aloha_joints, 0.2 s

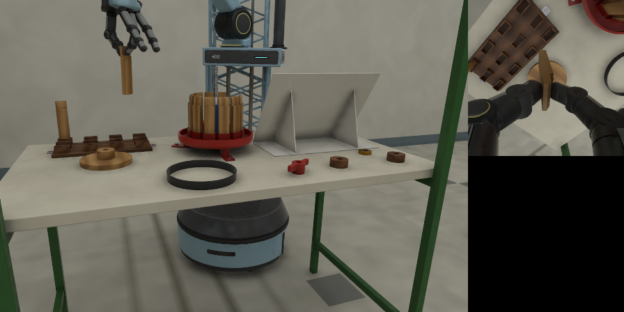R joints 38 33 23 97 -10 53 -85, 705 -225 1074, 2 7 -100, 28 96 7, 4, tips 0 -15 175, 30 100 174, 0 12 177, -30 102 174. Torso joints 554. Base. Camera 1792 330 1063, -95 -17 -28, -19 98 2
[0.656, 0.572, 0.400, 1.694, -0.181, 0.919, -1.487, 0.02, 0.000, -0.015, 0.175, 0.030, 0.100, 0.174, 0.000, 0.012, 0.177, -0.030, 0.102, 0.174, 0.554, 0.000, 0.000, 0.000]

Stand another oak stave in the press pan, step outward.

[0.666, 0.488, 0.480, 1.810, -0.190, 0.918, -1.632, 0.00, 0.000, -0.005, 0.171, 0.030, 0.100, 0.174, 0.000, -0.003, 0.170, -0.030, 0.109, 0.169, 0.554, 0.000, 0.000, 0.000]
